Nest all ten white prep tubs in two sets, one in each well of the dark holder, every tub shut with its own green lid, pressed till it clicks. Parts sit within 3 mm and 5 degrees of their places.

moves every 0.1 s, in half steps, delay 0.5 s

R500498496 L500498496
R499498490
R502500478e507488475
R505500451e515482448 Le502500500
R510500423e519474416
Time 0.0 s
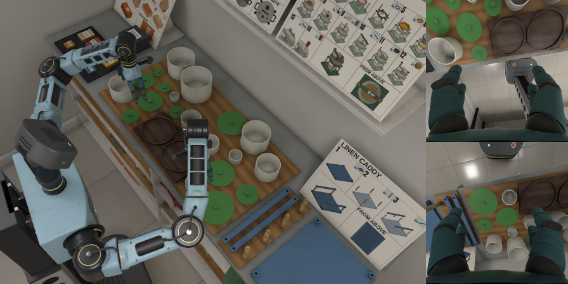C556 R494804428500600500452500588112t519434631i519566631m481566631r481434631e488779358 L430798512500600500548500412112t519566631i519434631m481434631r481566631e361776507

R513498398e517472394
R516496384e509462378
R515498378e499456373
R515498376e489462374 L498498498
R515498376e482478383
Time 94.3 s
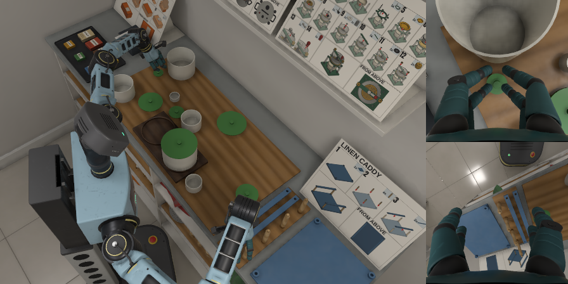C556 R528804363500600500475500597112t519434631i519566631m481566631r481434631e493772298 L445857600540591509523500403015t519516631i519485631m481484631r481516631e400783525

L500510498
L500504498
hold
hold
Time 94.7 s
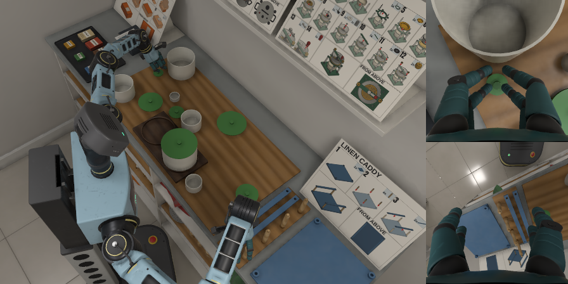C556 R528804363500600500475500597112t519434631i519566631m481566631r481434631e493772298 L445859600540591509523500403015t519516631i519485631m481484631r481516631e401784526

Lt500495500i500504501m500506500r500494500
hold
Lt500495500i500505500m500506500
Lt500495500i500506500m500506500r500494500
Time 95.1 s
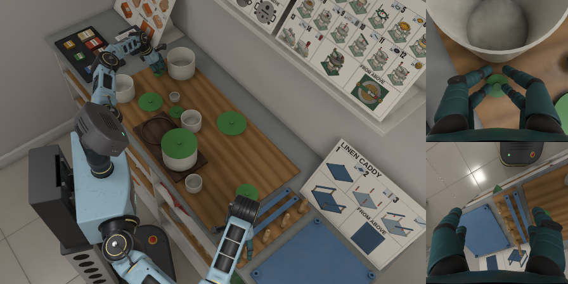C556 R528804363500600500475500597112t519434631i519566631m481566631r481434631e493772298 L445861600540591509523500403015t519516631i519485631m481484631r481516631e402785526

Lt500495500i500506500m500506500r500494500
Lt500495500i500506500m500506500r500494500
Lt500497499i500505498m500506498r500494498
Lt500489494i500517491m500519490r500482490
Lt500480488i500529480m500531479r500469479
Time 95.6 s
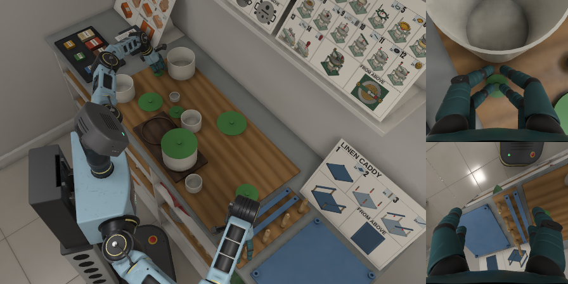C556 R528804363500600500475500597112t519434631i519566631m481566631r481434631e493772298 L445861600540591509523500403007t519511631i519488631m481489631r481511631e402785526

Lt500475483i500536471m500539469r500461469
Lm500539468
hold
L498494496
L498478496
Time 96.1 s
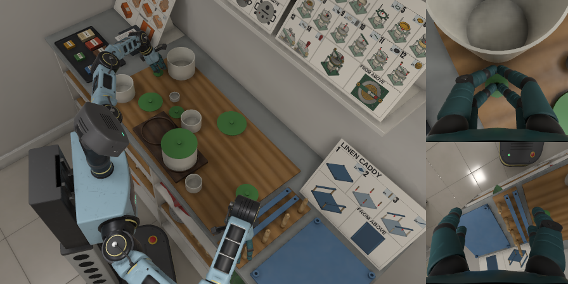C556 R528804363500600500475500597112t519434631i519566631m481566631r481434631e493772298 L445861600540591510523500403000t519505630i519494631m481492632r481508632e402785526

L500450498r500461468
L500416498
L501394494m500536471r500464471
L501382490
L508396479e463478492
L518420464e461484488
